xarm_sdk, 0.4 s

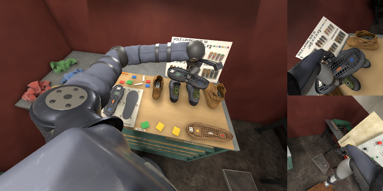R 423 -421 364, 0 0 -100, 91 -42 0, 96, tips 15 -12 123, 21 106 124, 4 106 125, -13 107 122, -28 104 102. L 611 179 222, 0 4 -100, -100 -5 0, 72, tips 16 -4 125, 21 -90 126, 4 -92 126, -12 -92 122, -27 -84 111. Base. Head 45 53. Camera 103 52 642, 42 42 -80, 70 -71 0
right.set_servo_cartesian([422.9, -421.4, 363.5, 179.9, 0.0, 64.9])
right.set_gripper_position(850)
right.move_thumb(15.0, -12.0, 123.1)
right.move_index(21.1, 105.7, 124.2)
right.move_middle(4.0, 106.2, 125.3)
right.move_ring(-12.5, 106.7, 121.6)
right.move_little(-28.1, 104.4, 102.2)
left.set_servo_cartesian([611.0, 178.8, 221.5, 179.9, 2.3, -86.9])
left.set_gripper_position(638)
left.move_thumb(15.6, -4.4, 124.8)
left.move_index(20.9, -90.2, 125.6)
left.move_middle(3.7, -92.5, 125.6)
left.move_ring(-12.4, -92.5, 121.7)
left.move_little(-26.8, -84.2, 110.6)
base.move(0.0, 0.0, 0.0)
head.move(44.7, 53.4)

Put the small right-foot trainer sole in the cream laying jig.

right.set_servo_cartesian([422.5, -421.5, 363.8, 179.9, 0.1, 64.9])
right.move_thumb(14.9, -11.9, 123.1)
left.set_servo_cartesian([567.5, 272.6, 221.2, 180.0, 3.6, -103.1])
left.set_gripper_position(505)
left.move_thumb(14.7, -40.4, 119.8)
left.move_index(20.3, -67.7, 124.5)
left.move_middle(4.1, -79.9, 124.4)
left.move_ring(-11.4, -88.5, 121.7)
left.move_little(-27.6, -87.5, 109.5)
